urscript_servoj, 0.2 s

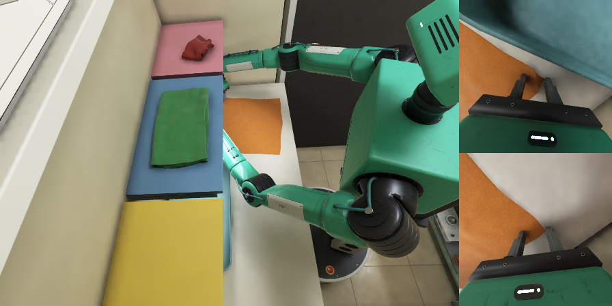R joints 66 26 -77 33 80 -73 -69, 766 -374 14, 0 6 -100, 96 -27 -2, 44. L joints 47 -10 -41 49 24 -90 163, 676 -64 14, 3 -4 -100, 81 58 0, 40. Torso joints 720. Base. Camera 298 466 1027, 24 -44 -86, -93 -36 -8
servoj([1.1586, 0.4480, -1.3480, 0.5695, 1.3954, -1.2742, -1.2036]) # right
rq_move(152) # right
servoj([0.8241, -0.1814, -0.7139, 0.8639, 0.4130, -1.5688, 2.8422]) # left
rq_move(163) # left
set_torso([0.720])
set_base([0.000, 0.000, 0.0000])

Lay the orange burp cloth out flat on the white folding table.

servoj([1.1567, 0.4451, -1.3471, 0.5647, 1.3959, -1.2730, -1.2060]) # right
rq_move(166) # right
servoj([0.8248, -0.1833, -0.7144, 0.8560, 0.4125, -1.5642, 2.8408]) # left
rq_move(174) # left
set_base([0.000, 0.000, -0.0001])
